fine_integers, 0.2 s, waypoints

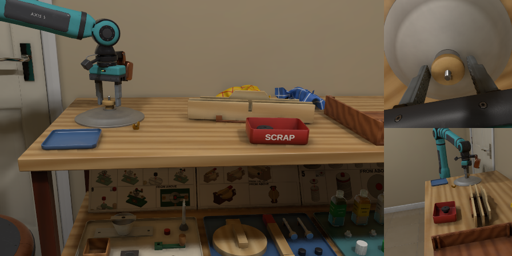R 545 212 56, 0 0 -100, -96 29 0, 57. Camera 885 -959 340, -5 95 -30, 100 6 1
54524,21207,5630,-18679,25219,22,5680

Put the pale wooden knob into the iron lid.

54532,21185,5627,-18679,25217,23,6264
